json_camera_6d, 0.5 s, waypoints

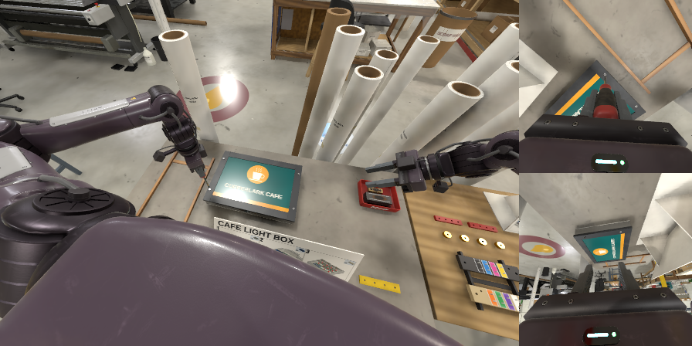R 351 13 546, -67 20 71, -31 80 -52, 47. L -226 -10 659, 0 54 84, -46 -75 48, 29. Base. Head 23 57. Camera 1643, 0 -54 -84
{"right": {"position": [0.351, 0.013, 0.546], "rotation": [0.670, 0.571, 0.474, -0.314, 0.797, -0.516], "gripper": 0.047}, "left": {"position": [-0.226, -0.010, 0.659], "rotation": [-0.889, 0.386, -0.247, -0.459, -0.751, 0.476], "gripper": 0.029}, "base": [0.000, 0.000, 0.000], "head": [0.399, 0.999]}

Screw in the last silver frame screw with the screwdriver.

{"right": {"position": [0.351, 0.013, 0.546], "rotation": [0.670, 0.570, 0.476, -0.314, 0.798, -0.514], "gripper": 0.047}, "left": {"position": [-0.226, -0.009, 0.658], "rotation": [-0.187, 0.827, -0.530, -0.982, -0.158, 0.100], "gripper": 0.000}, "base": [0.000, 0.000, -0.001], "head": [0.399, 0.999]}
